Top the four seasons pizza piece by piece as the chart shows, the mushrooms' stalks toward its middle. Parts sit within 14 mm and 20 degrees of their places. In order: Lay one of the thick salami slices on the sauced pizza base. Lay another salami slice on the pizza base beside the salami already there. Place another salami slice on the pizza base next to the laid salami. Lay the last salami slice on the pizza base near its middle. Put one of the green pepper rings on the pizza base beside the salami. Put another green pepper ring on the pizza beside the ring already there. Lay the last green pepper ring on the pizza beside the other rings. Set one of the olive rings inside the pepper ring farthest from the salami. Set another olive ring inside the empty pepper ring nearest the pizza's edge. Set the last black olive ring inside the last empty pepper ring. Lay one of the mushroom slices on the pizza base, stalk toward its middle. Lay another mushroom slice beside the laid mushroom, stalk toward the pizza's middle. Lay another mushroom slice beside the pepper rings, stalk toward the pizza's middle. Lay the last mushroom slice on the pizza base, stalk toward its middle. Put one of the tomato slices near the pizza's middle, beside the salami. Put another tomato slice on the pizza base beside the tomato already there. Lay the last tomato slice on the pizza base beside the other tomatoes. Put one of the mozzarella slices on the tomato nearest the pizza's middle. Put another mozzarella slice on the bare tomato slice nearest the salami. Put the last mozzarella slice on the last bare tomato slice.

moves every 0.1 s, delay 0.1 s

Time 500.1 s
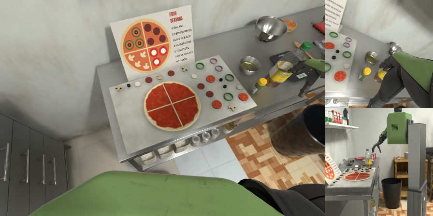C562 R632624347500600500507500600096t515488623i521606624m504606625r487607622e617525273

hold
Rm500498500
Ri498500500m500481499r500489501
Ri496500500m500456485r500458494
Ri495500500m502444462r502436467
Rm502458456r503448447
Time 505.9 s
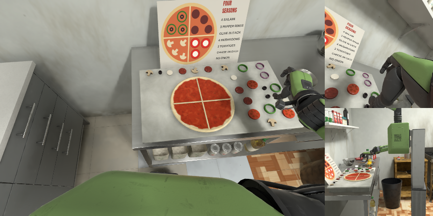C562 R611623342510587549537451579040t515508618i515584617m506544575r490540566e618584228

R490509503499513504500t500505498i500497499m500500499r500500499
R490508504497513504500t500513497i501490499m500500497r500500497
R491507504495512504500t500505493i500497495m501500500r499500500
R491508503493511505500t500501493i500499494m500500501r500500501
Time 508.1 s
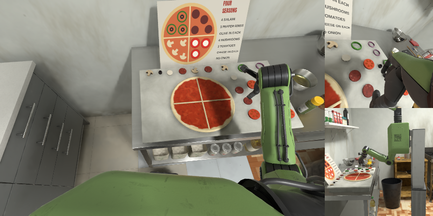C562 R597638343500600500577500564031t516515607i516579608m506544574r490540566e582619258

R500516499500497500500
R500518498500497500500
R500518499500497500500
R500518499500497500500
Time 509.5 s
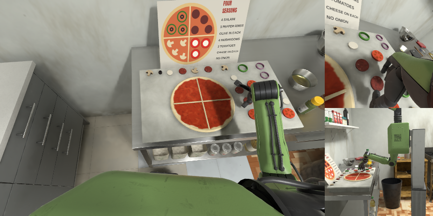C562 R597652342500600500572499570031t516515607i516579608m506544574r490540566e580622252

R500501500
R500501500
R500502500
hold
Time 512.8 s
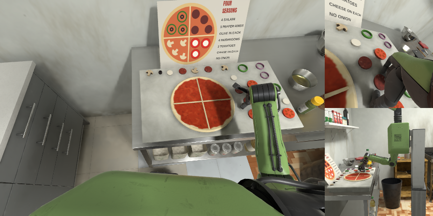C562 R597656343500600500570500571031t516515607i516579608m506544574r490540566e579622252

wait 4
Rt500502499i500498500
Rt501505499i501495500
hold
Rt501505500i500496501
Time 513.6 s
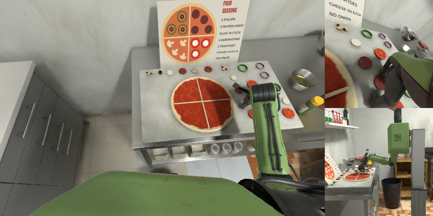C562 R597656343500600500570500571025t516519606i517574607m506544574r490540566e579622252

Ri500496500
Rt500503500i500495500
Ri500495500
Rt500499500i500499500
R500501499t500501499i500498499m500500497r500500497
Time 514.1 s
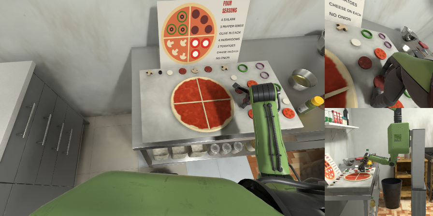C562 R597656343500600500570500571021t516521607i517570608m506544574r490540566e579622252

Rt500502499
R500502500t501504499i501496499m500500497r500500497
Ri501495499m500500497r500500497
Rt500504499m500500497r500500497
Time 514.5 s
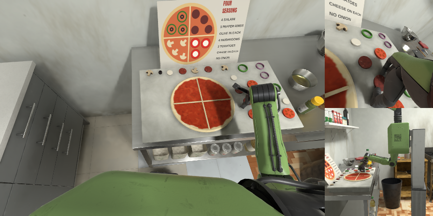C562 R597656343500600501570499571021t517521606i517571607m506544571r490540563e579622252

Rm500500497
R500501500m500500497r500501497
Rm500500497
hold
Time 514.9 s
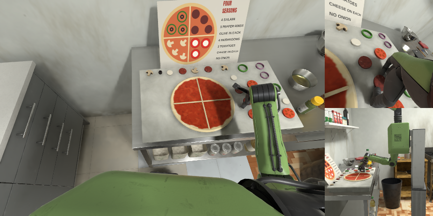C562 R597656343500600501570499571020t517522607i517571608m506544567r490541559e579622252

Rm500501498r500501499
hold
R500500500
R500498500
R499495500500501500500
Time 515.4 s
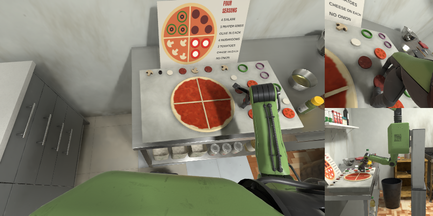C562 R597656343500600500570500571021t517522607i517571608m506545565r490542558e579622251

R499491500
R499490500500501500500
R497489501
R494488502
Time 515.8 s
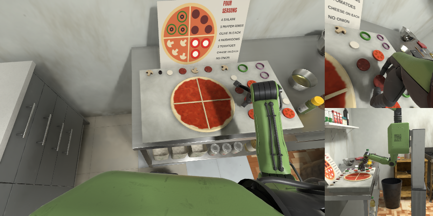C562 R597652343500600500571500570021t517522607i517571608m506545565r490542558e580622252

R490488503499497500500
R487489504500495500500
R484492504500494500500
R482494504500492500500
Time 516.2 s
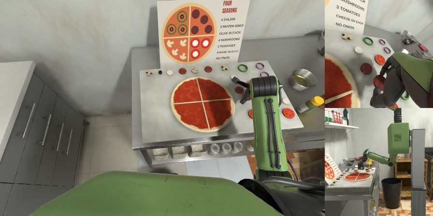C562 R591647344500600500567500575021t517522607i517571608m506545565r490542558e577622255

R479495505500491500500
R477495507500490500500
R477496508500490500500
R478498507500490500500
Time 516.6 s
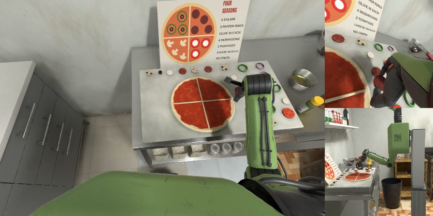C562 R582645347500600500555500584021t517522607i517571608m506545565r490542558e571624257

R479500506500491500500
R481500505500492500500
R482501505500492500500
R483503505500493500500
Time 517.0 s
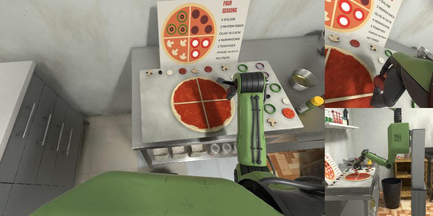C562 R574645349500600500545500589021t517522607i517571608m506545565r490542558e566626259

R486506504500494501500
R490507502500496500500
R493509501500497500500
R496509501500498500500
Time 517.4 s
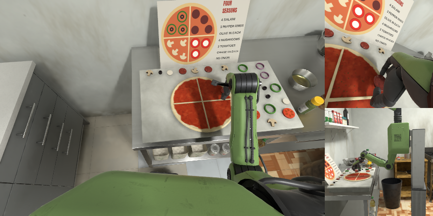C562 R569648351500600500537500593021t517522607i517571608m506545565r490542558e561627259

R498509500
R500507500
R500504500
hold
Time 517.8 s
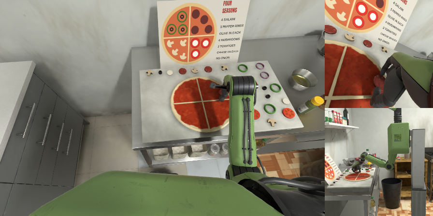C562 R569651351500600500536500593021t517522607i517571608m506545565r490542558e560627258

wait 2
R499501500
R499502501500499500500
R499503501
R499503500
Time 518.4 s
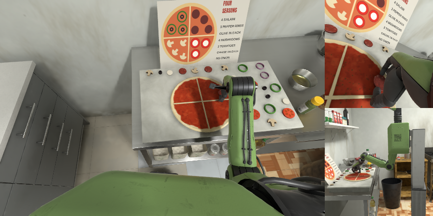C562 R568652351500600500535500594021t517522607i517571608m506545565r490542558e560627258

hold
R500502500
R500502500
R500502500
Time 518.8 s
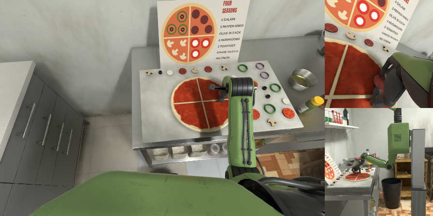C562 R568653351500600500535500594021t517522607i517571608m506545565r490542558e560627258

R500502500
R500502500
hold
R500501500
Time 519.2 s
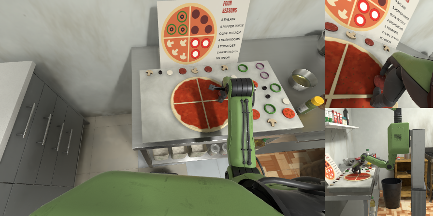C562 R568653351500600500535500594021t517522607i517571608m506545565r490542558e560628258

R500502500
R500500500
hold
hold
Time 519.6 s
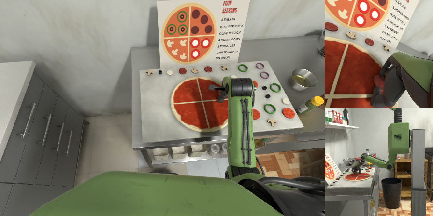C562 R568653351500600500535500594021t517522607i517571608m506545565r490542558e560628258

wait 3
Rt500503499
Rt500501500i500498499
Rt500499500i500501500
Rt500498500i500502500
Rt499496500i500504500
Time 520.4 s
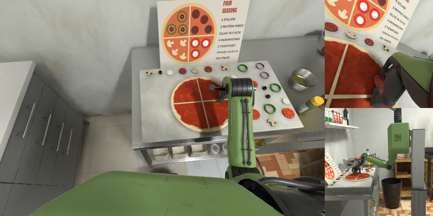C562 R568653351500600500535500594021t517522607i517571608m506545565r490542558e560628258

Rt499496500
hold
Rt500497500
hold
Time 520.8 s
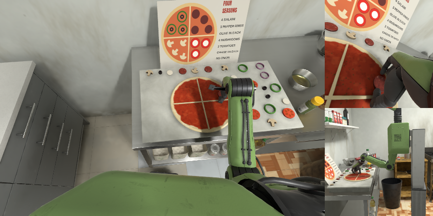C562 R568653351500600500535500594027t516518606i517575608m506545565r490542558e560628258

Rt500497500
hold
hold
R499496499t500498500
R499492499
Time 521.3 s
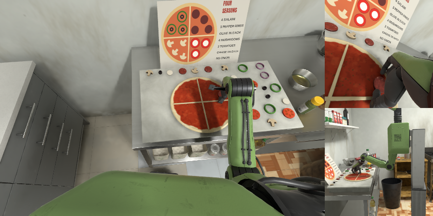C562 R568653351500600500535500594028t516517607i517575608m506545565r490542558e560628258

R501490500t500501500i500501500m500500501r500500501
R503490501500501500500i499502500m500499505r500499504
R506489502500503500500m500500506r500499505
R509488503500504500500m500500506r500499505
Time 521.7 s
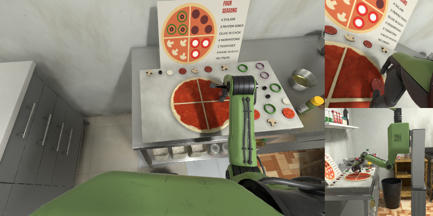C562 R569649351500600500537500593028t516517607i516576608m506544568r490541560e561627260

R513490504500505500500m500500505r500499504
R516494505500506500500t500499500i500501499r500499503
R519497506500507500500
R521499507500508500500t500498500i500501499r500500501
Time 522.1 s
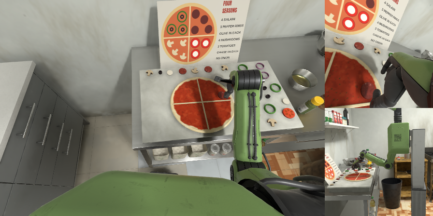C562 R575645353500600500544500590029t516517607i516577608m506544574r490540565e566625263

R521501508500508500500i500501500
R521502508500507500500
R520504506500507500500
R519506504500506500500
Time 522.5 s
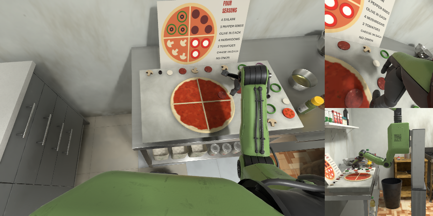C562 R583646356500600500553500585030t516516607i516578607m506544574r490540566e569622265

R516509503500504499500
R512512502501502499500
R507513502
R503512501500500500500
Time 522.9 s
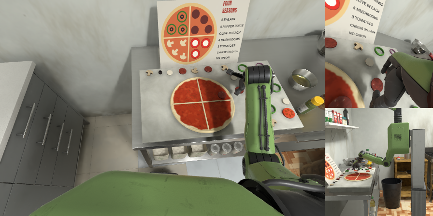C562 R590651358500600500559500581030t516516607i516578607m506544574r490540566e572621266

R502510501
R501508500
R500506499500499500500
R500505499
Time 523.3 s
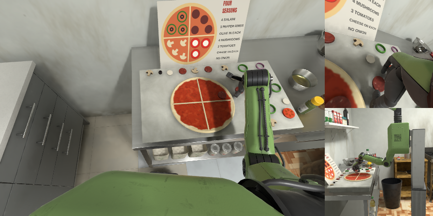C562 R591654358500600500559500581030t516516607i516578607m506544574r490540566e572621265

hold
R500501500
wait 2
Rt500505499i500495500
hold
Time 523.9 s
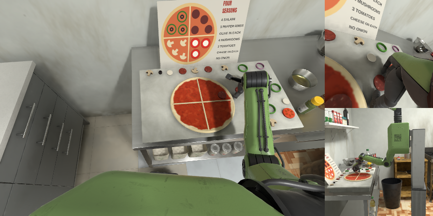C562 R591656358500600500558500581029t516516607i516577607m506544574r490540566e572622265

hold
Rt501504500i501495500
Ri501495500
Ri501495500
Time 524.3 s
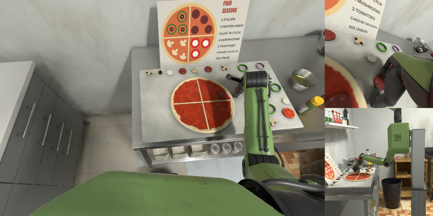C562 R591656358500600500558500581021t517521606i517571608m506544574r490540566e572622265

Rt500498500i500499500
R500501500t499501499i500498499m500500498r500500498
Rm500500497r500500497
Rt500505499i500496499m500500497
R500501500m500500497r500500497
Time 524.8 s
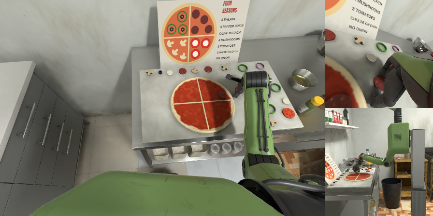C562 R591656358500600500558500581021t516521606i517570607m506544571r490540563e572622265

Rm500500497r500500497
R500502500m500500497
Rm500500497r500500497
hold
Rm500500497r500501498
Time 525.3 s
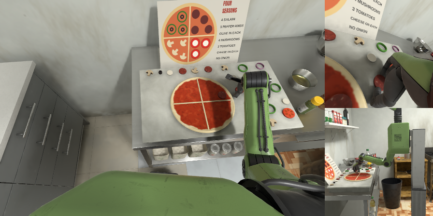C562 R591656358500600500558500581020t516522606i517571608m506544568r490540560e572622265

hold
hold
R500498500500500500500r500501499
R499495500
R499491501
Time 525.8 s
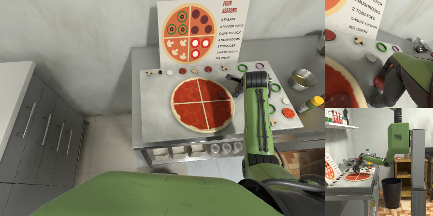C562 R591656358500600500558500581020t517522606i517571608m506544565r490541558e572622265

R498488501
R495487500500499500500
R491488501500498500500
R487489501500496500500
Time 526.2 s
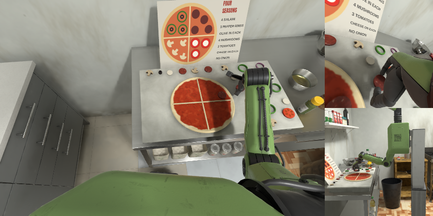C562 R589651358500600500557500582020t517522606i517571608m506544565r490542557e571621266

R484491501500495500500
R481494502500494500500
R479495503500492500500
R477497504500491500500
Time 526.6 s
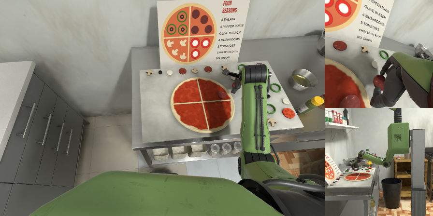C562 R583647358500600500552500586020t517522606i517571608m506544565r490542557e569622267

R476498504500491500500
R476499503500491501500
R477500501500492501500
R479502501500492501500
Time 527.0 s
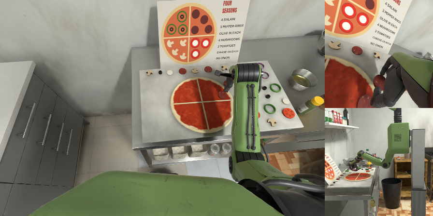C562 R573646360500600500539500592020t517522606i517571608m506544565r490542557e562624268

R480503502500493500500
R482504502500493500500
R485506502500494500500
R490508501500496500500
